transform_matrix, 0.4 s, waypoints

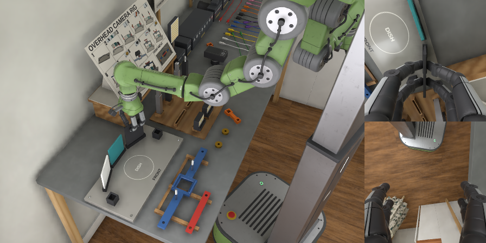R 84 -368 191, 0 0 -100, 98 17 0, 126, tips 18 -74 147, 18 74 147, -18 74 147, -18 -74 147. L 491 386 109, 0 0 -100, 100 -5 0, 0, tips 18 6 146, 18 -9 146, -18 -8 145, -18 7 146. Base. Camera -277 937 1133, 46 -50 -73, -73 -69 0
right matrix: -0.173 0.985 -0.005 0.084 0.985 0.173 0.000 -0.368 0.001 -0.005 -1.000 0.191; gripper: 0.126; thumb: 0.018 -0.074 0.147; index: 0.018 0.074 0.147; middle: -0.018 0.074 0.147; ring: -0.018 -0.074 0.147
left matrix: 0.051 0.999 0.001 0.491 0.999 -0.051 0.002 0.386 0.002 0.001 -1.000 0.109; gripper: 0.000; thumb: 0.018 0.006 0.146; index: 0.018 -0.009 0.146; middle: -0.018 -0.008 0.145; ring: -0.018 0.007 0.146
base: 0.000 0.000 0.000

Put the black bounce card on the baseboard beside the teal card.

right matrix: -0.174 0.985 -0.005 0.084 0.985 0.174 0.000 -0.368 0.001 -0.005 -1.000 0.191
left matrix: 0.051 0.999 0.002 0.490 0.999 -0.051 0.002 0.386 0.002 0.001 -1.000 0.104; thumb: 0.018 -0.015 0.134; index: 0.018 0.022 0.127; middle: -0.018 0.021 0.128; ring: -0.018 -0.022 0.128
